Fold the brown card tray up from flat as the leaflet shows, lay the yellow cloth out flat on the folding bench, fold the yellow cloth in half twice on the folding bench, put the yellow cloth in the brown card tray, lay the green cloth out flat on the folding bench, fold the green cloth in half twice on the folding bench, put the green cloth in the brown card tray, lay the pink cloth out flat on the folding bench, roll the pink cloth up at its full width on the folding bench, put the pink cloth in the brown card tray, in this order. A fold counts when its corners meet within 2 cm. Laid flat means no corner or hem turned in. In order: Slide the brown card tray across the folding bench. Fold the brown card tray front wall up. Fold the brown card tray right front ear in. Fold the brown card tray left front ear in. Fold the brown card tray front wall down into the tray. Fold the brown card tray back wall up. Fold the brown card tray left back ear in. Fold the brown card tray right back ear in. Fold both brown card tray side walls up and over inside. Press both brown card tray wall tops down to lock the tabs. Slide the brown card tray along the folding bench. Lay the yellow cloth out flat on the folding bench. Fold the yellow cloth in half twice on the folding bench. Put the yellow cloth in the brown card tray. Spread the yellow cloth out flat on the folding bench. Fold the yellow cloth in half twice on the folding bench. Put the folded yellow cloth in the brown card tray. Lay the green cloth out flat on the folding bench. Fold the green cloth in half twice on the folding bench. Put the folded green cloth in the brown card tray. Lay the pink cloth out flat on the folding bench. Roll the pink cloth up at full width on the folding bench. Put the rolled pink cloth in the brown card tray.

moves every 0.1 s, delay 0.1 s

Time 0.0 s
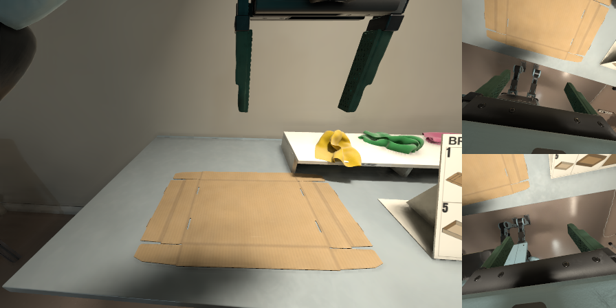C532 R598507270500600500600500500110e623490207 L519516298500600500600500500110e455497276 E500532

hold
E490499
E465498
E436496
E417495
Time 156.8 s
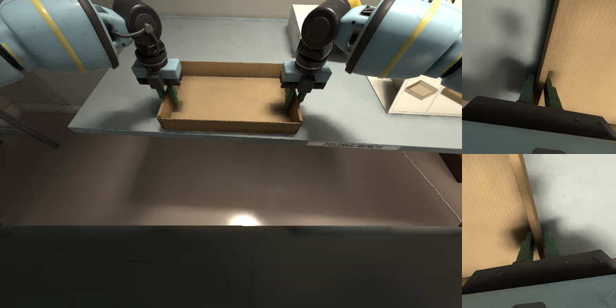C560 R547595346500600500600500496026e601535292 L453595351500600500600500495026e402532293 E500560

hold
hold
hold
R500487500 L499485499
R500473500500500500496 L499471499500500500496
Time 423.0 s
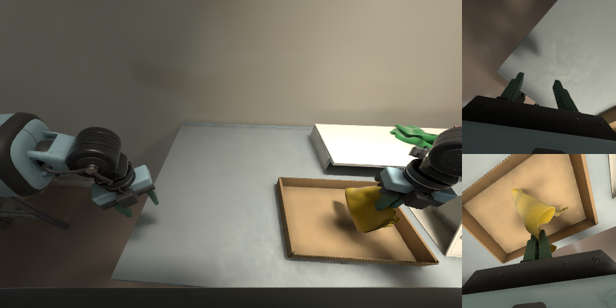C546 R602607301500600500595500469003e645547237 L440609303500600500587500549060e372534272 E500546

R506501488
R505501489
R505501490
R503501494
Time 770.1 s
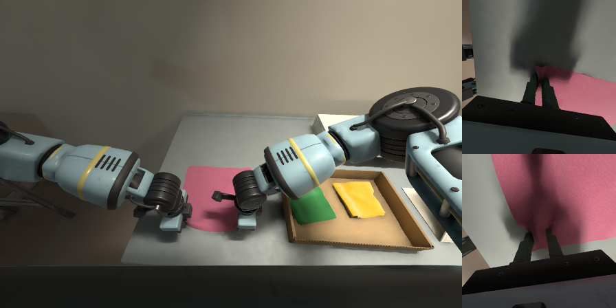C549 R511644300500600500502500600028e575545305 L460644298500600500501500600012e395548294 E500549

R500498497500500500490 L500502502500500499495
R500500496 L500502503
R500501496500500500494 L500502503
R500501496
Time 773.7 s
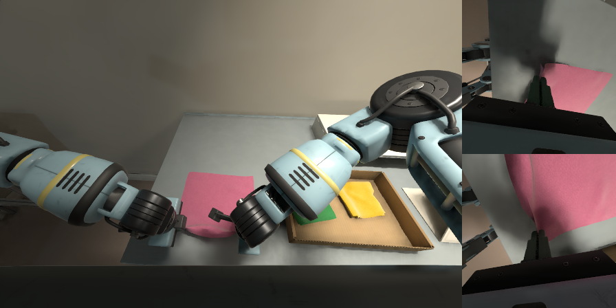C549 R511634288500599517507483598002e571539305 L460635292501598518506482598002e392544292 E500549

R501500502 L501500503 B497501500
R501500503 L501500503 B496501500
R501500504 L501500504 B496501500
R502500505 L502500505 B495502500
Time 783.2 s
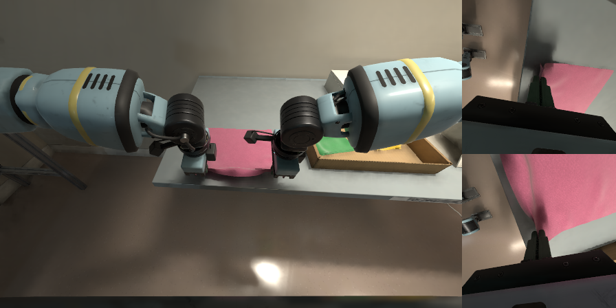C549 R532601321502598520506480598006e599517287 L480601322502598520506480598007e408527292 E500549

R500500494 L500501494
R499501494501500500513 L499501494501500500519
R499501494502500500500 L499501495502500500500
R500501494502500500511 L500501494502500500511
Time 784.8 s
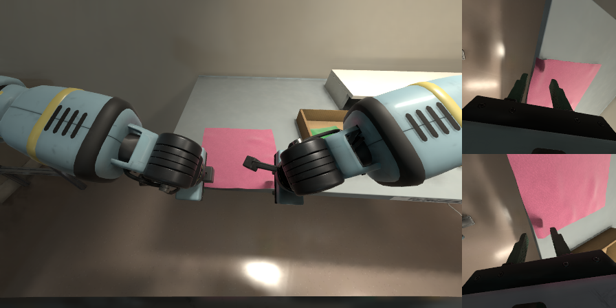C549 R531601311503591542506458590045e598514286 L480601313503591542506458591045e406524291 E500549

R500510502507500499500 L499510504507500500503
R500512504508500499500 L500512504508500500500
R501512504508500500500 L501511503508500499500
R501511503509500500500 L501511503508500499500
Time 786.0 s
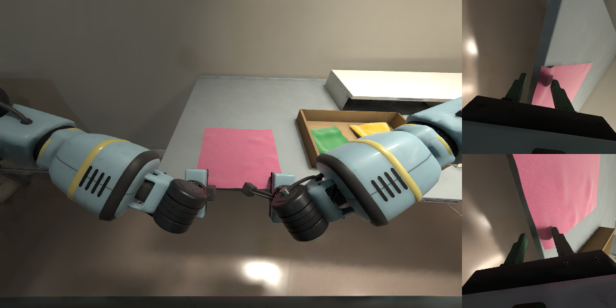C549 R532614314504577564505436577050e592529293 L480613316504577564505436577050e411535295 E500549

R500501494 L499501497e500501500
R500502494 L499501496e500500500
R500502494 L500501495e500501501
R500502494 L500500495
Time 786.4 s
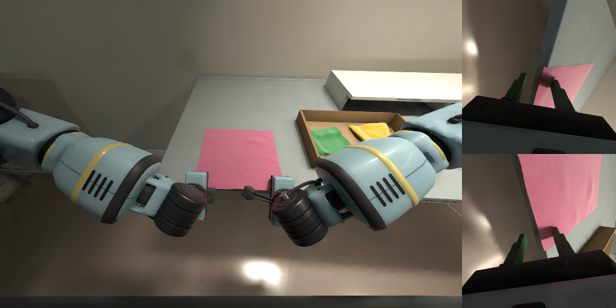C549 R532615312504577564505436576051e592531293 L480614316504577564505436577050e411537295 E500549

R500502492 L500500495500500500500
R500502493 L499501496
R499502494500500500500 L499501496
R499500497504500500500 L500498498504500499500
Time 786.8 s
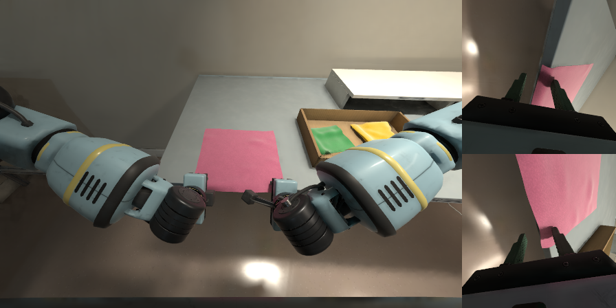C549 R532612309504576565505435576051e592530293 L480612313504576564505435576050e411535295 E500549

R500498501508500499500 L500496501509500499500
R500495503510500499500 L500495502511500500500
R500494503510500499500 L501495502511500500500
R500496502507500500500 L501497501507500499500
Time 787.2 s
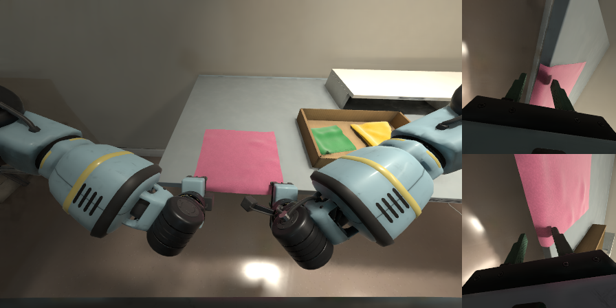C549 R531612309505569572504428569050e589533294 L480611313504569572504428569050e413537295 E500549

hold
hold
hold
R500500504503500499496 L500500503503500500496
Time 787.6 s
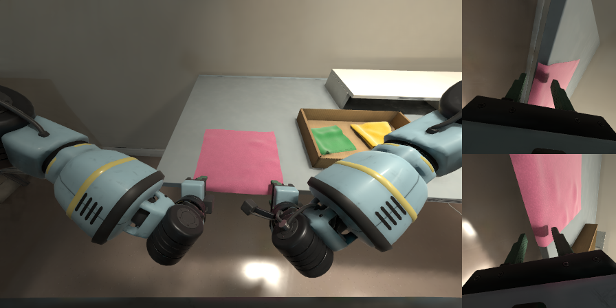C549 R531611309505564576504423564050e587534295 L480610313505564576504423564050e414538296 E500549

R501500508506500499492 L500500505505500500492
R501500508506500500500 L500500506506500500500
R501500507506500500492 L501499505507500500492
R501499504 L500498502
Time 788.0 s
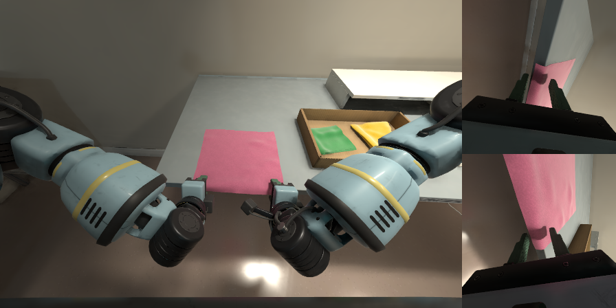C549 R532610312505558581504419558035e586535295 L480610315505558581504419558036e415539296 E500549

R500497500501500500492 L499497500501500500492
R500496498 L500497499
R500497498500500500492 L500497499500500500492
R500497499 L500496498
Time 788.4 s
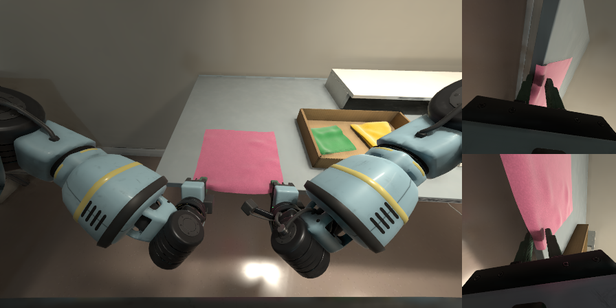C549 R532609312505556582504417556020e586535296 L480609315505556582504417556020e416540296 E500549

R499496499500500500494 L500496498500500500493
L500498498500500500494
R500499499501500500493 L500499499500500500497
R500500498 L500500499
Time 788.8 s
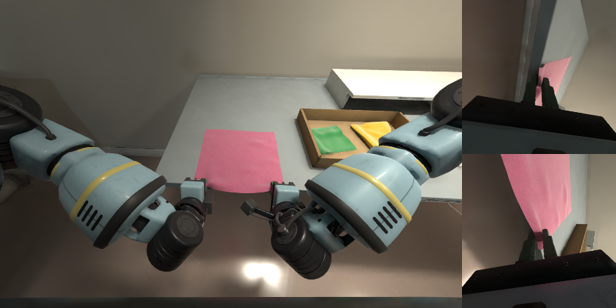C549 R532608312505556582504417556014e586535296 L480608314505556583504417556012e416539296 E500549

R500500498500500500493 L500500499500500500495
R500500498 L500500498
hold
L500502498
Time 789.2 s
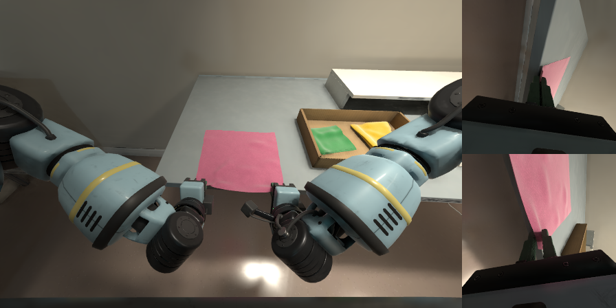C549 R532608311505556583504417556014e586535296 L480607314505556583504417556002e416539296 E500549

hold
hold
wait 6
R500499499501500500509 L500501499500500500514
R500498498502500500514 L500500498501500500524
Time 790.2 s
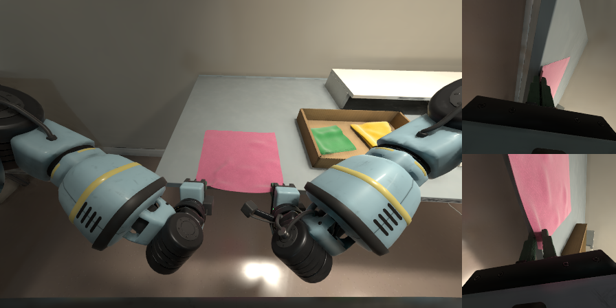C549 R532608311506556583504417556014e586535296 L480607314505555583504417555002e416539296 E500549

R500498498502500500511 L499499498502500500500
R500498499502500500505 L500498499502500500517
R500500500502500499500 L501500500502500500500
R500502502502500499509 L501502501502500500507
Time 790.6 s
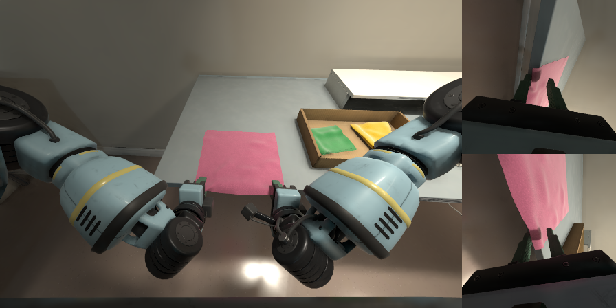C549 R532607310506553585504415553033e585536296 L480607313505553584504415553033e417540296 E500549

R500503503503500500500 L500503502502500500500e507496502
R500503503502500500504 L500503503502500499504e510492502
R500504502501500500500e497500501 L500503504e507495501
R500503503501500500504 L500504504501500500504e504497501
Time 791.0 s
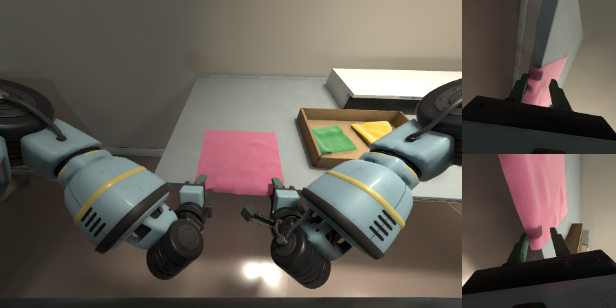C549 R532608311506551586503414550044e583537296 L480608314506551586503414550044e419538297 E500549

R500504504 L500505504e504498501
R500504504 L500504504e503499500
L500502503e501498500
R500501500
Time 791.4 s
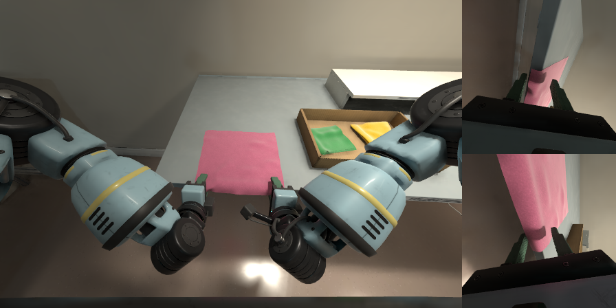C549 R532610313506550587503413550048e582538297 L480610316506550586503413550048e421538297 E500549

R500501500
hold
R500500500499500500500
R500501500498500500500 L500502500498500500500
R500502501497500501500 L500504501496500500500
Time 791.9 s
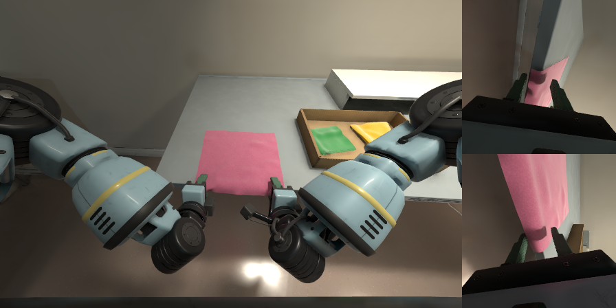C549 R532611313506550586503414550048e583538297 L480610316506550586503413550048e421538297 E500549

R500501502 L501504503
R500501503499500500500 L501503505
hold
L499500501
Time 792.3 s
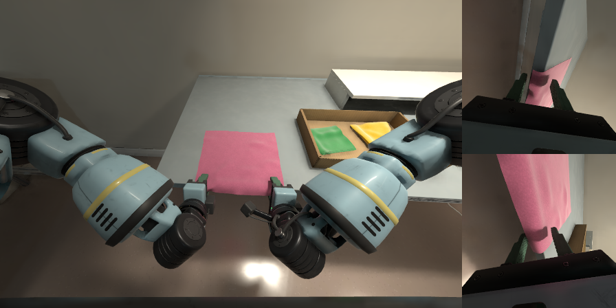C549 R532611314506553585504415553048e584537296 L480612317506553585503415553048e420538297 E500549

R500499499 L499498498
R500497497 L500496496
R500497496 L500496496
R500497496 L500496496
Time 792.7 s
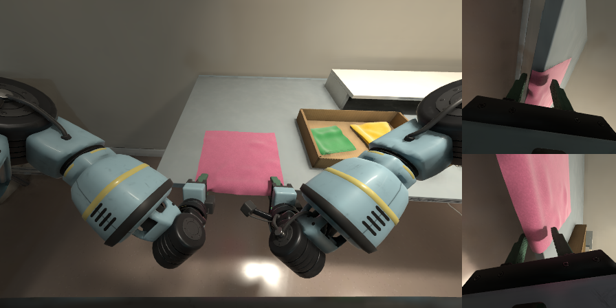C549 R532611314506553585504415553048e584537296 L480611317506553585503415553048e420538297 E500549

R500497497 L500496495
R500497497500500500496 L499496495500500500496
R500497497 L499497496
R500497497500500500492 L500497497500500500494
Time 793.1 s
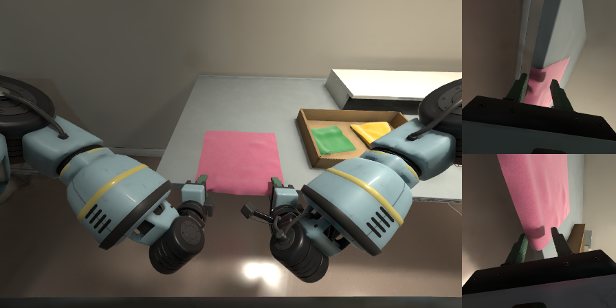C549 R532609312506553585504415553048e584537296 L480609315506553585503415553046e420537297 E500549

R500497497 L500497497
R500497498500500500496 L500497497500500500496
R499498498 L500497497
R499498498500500500496 L500497497500500500496
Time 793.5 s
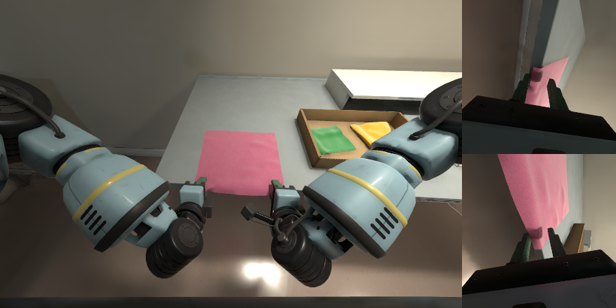C549 R532608311506553585504415553036e584536296 L480608313506553585503415553036e420536297 E500549

R500498498 L500496498
R500497499500500500495 L500496499500500500495
R500497500 L500497500
R500498500500500500495 L500498500500500500495
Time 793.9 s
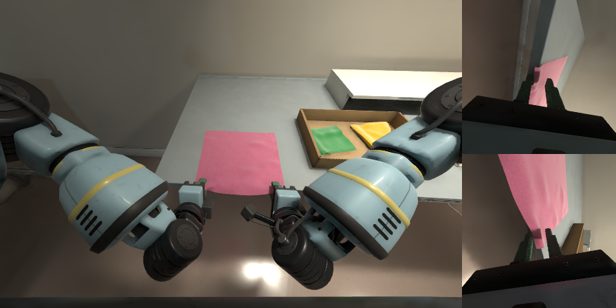C549 R531607310506553585504415553027e584536296 L480606312506553585503415553027e420536297 E500549

R500498499 L500498499
R500497499 L500498499
hold
hold
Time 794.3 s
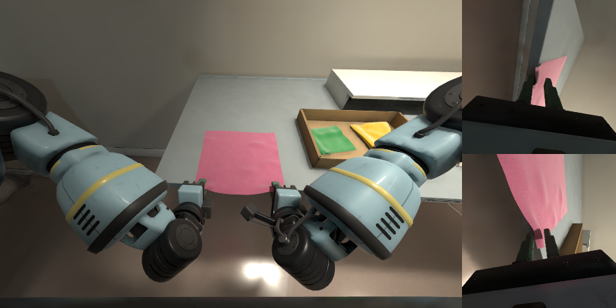C549 R531606310505553584504415553022e584535296 L480605312506553585503415553022e420535297 E500549

hold
R500501499500500500496 L500501500500500500496
R500501498500500500492 L500502499500500500491
R500501498 L500502498
R500501499500500500496 L500502498500500500488
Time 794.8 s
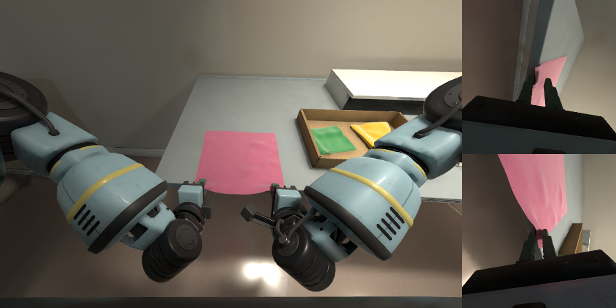C549 R531606309506553584504415553014e584535296 L480606312506553585503415553022e420535297 E500549

R500502499 L500502499
R500502498500500500497 L500502499500500500485
R500502498 L500502499
R500502498500500500495 L499502498500500500495
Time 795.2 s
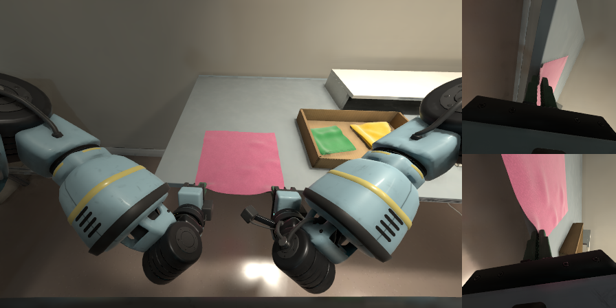C549 R531607309506553585504415553003e584536296 L480607311506553585503415553004e420536297 E500549

R500502498 L499503499
L500503499
R499501499
hold
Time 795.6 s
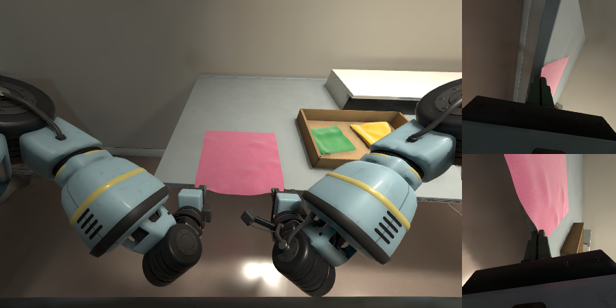C549 R531607308506553585504415553002e583537297 L480608311506553585503415553002e421537297 E500549

hold
hold
hold
R500497500495500500500 L500498499495500501500
R501495499490500500500e513483495 L500496497490500501500e491485497
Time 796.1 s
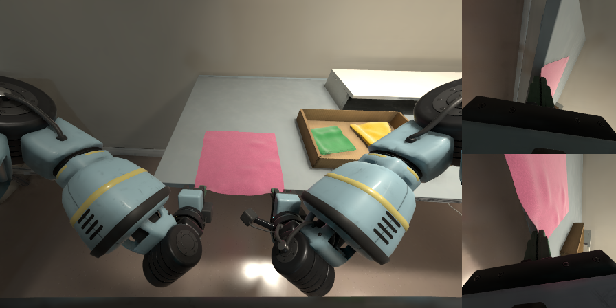C549 R531608308506554584503416554002e583537297 L480608310506554584503416554002e421537297 E500549

R501495497488500501500e516480493 L500494496487500501500e489481496
R500495497487500501500e509490495 L500494496487500501500e487483495
R500494498487500501500e516485492 L499494496488500501500e487485493
R500494498487499501500 L499494497488500501500e487486494
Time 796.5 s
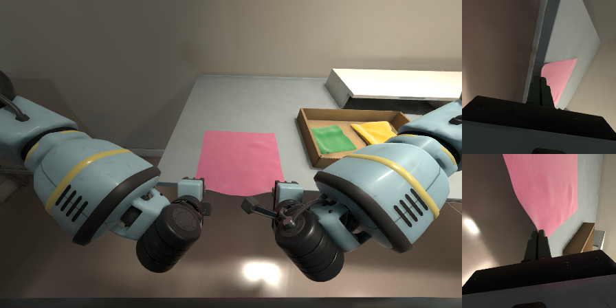C549 R531604307505568573504427568002e589530294 L480604309505569573505427568002e416529295 E500549

R500496500486500501500 L499495500486500501500e485486493
R501498503485500501500 L499497503485500501500e485487493
R501497505485500501500 L500497504484500501500e489488493
R500497504484500501500 L501497504484500501500e491490494
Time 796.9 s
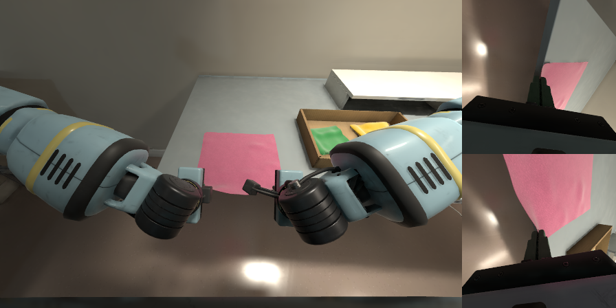C549 R532604307504583556505444582002e596524290 L479603309503583556506444582002e410525293 E500549

R500496503484500501500 L500496503484500501500e492492495
R501495503484500502500 L499495504484500501500e494493496
R501496503484500501500 L500496504484500500500
R501497503485500501500 L500496503484500501500
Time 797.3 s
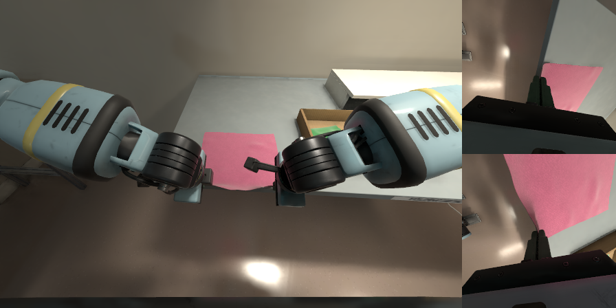C549 R532602309502594534506466594002e601520287 L479601311502594535506465594002e407521290 E500549

R500498504485500501500 L499498504484500501500
R500499505484500501500 L500499506484500501500
R500500505484500501500 L500500506484500501500
R501500506484500501500 L501500506485500501500
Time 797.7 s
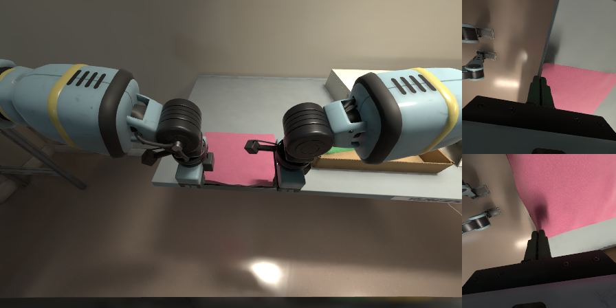C549 R532601311501599511506489599002e603521286 L479600313501599510507490599002e407522291 E500549

R501500506484500501500 L501500506485500501500
R501499506484500501500 L501499506484500501500
R501500505485500501500 L500500506484500501500
R500500505485501501500e489508507 L500500506485500501500
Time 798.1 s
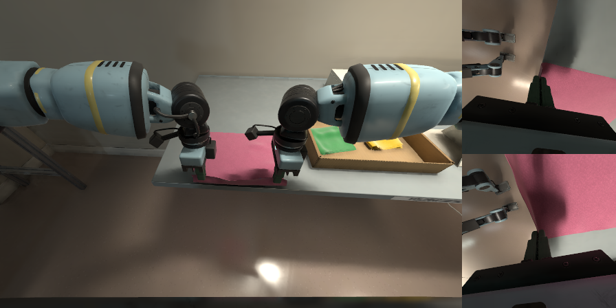C549 R532600313499599486506514599002e601526288 L480600316499599486507514599002e411527293 E500549

R500501505485500501500e487509508 L500501506485500501500e516510507
R500502505485500501500e487512508 L500503506485500501500
R500504506485500501500 L501504507485500502500
R501505506485500501500 L500504506485500502500
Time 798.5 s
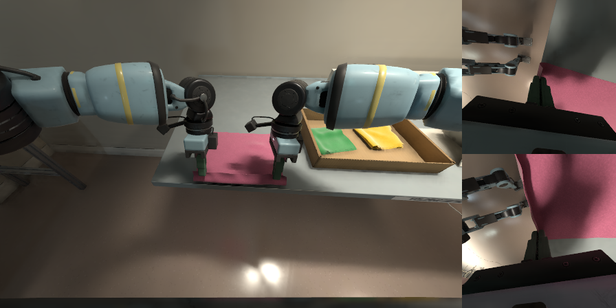C549 R532600315497593463506537593002e596529291 L480600318498593463506537593002e417531296 E500549

R500504506485500501500 L500502507486500501500
R500504505485500500500 L500503507486500501500
R500504504487500500500 L501505506487500501500
R500505503489500501500 L501506504488500501500
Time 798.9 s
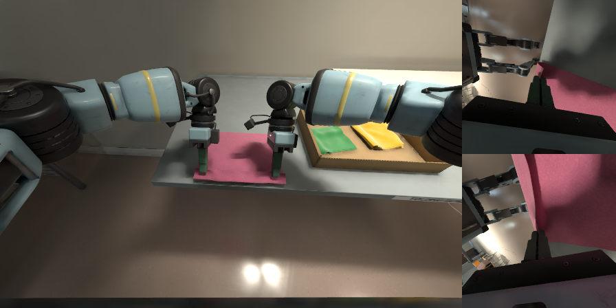C549 R532602318496582443505557582002e588537295 L480601321497582444505557582002e427539298 E500549

R500506503489500501500 L501506503489500501500
R501506502490500500500 L500506503490500501500
R501503501494500500500e488506503 L500504502494500500500
L500501501498500500500
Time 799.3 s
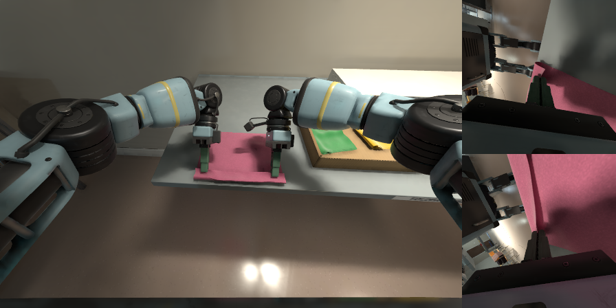C549 R533604319495572431505569572002e581544297 L480604323496572431505569572002e438547299 E500549

R499500500500500500500
hold
R500500500
hold
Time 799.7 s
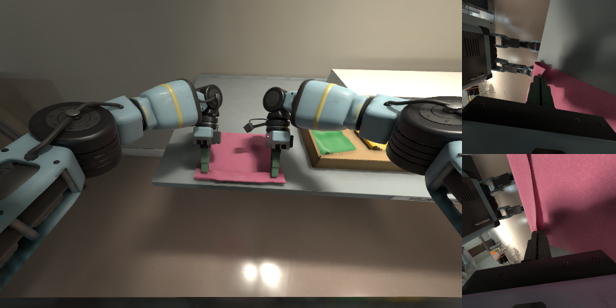C549 R532605319495572431505569572002e579545298 L480605323496572431505569572002e440548299 E500549

R500500500
R500501503 L500501501
R499501505500500500514 L501502503500500500515
R499500505500500500506 L501501504499500500506
